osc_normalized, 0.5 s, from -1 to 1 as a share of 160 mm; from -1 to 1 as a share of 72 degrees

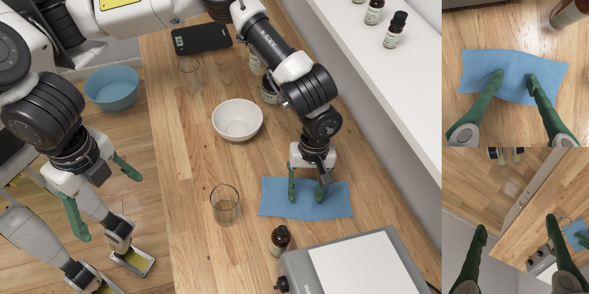R 433 17 274, 0 0 -100, 0 100 0, 124. L 705 348 33, 9 -16 -98, -88 -47 0, 50. Camera 792 -105 828, -36 48 -80, 85 53 -6

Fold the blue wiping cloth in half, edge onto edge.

[0.000, 0.000, 0.000, 0.000, 0.000, 0.000, -1.00, 0.027, 0.014, -0.089, 0.003, 0.002, -0.007, 0.20]
